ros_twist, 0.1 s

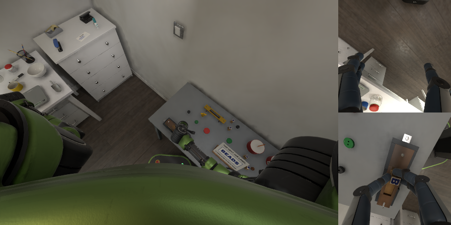R 345 -67 83, 5 -6 -100, -96 26 -6, 8, tips 0 -16 146, 12 4 145, -12 15 147. L 251 742 262, 0 0 -100, -100 0 0, 126, tips 0 75 145, 12 -74 147, -12 -74 147. Base. Camera 91 8 1029, 39 3 -92, 8 -100 0

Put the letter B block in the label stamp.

right_twist: {linear: {x: -0.005, y: 0.004, z: -0.019}, angular: {x: 0.00, y: 0.00, z: 0.00}}
right_gripper: {position: 0.000}
right_thumb: {thumb_x: 0.000, thumb_y: 0.000, thumb_z: 0.000}
right_index: {index_x: 0.000, index_y: 0.000, index_z: 0.000}
right_middle: {middle_x: 0.000, middle_y: 0.000, middle_z: 0.000}
left_twist: {linear: {x: 0.000, y: 0.000, z: 0.000}, angular: {x: 0.00, y: 0.00, z: 0.00}}
left_gripper: {position: 0.126}
left_thumb: {thumb_x: 0.000, thumb_y: 0.000, thumb_z: 0.000}
left_index: {index_x: 0.000, index_y: 0.000, index_z: 0.000}
left_middle: {middle_x: 0.000, middle_y: 0.000, middle_z: 0.000}
cmd_vel: {linear: {x: 0.000, y: 0.000}, angular: {z: 0.00}}
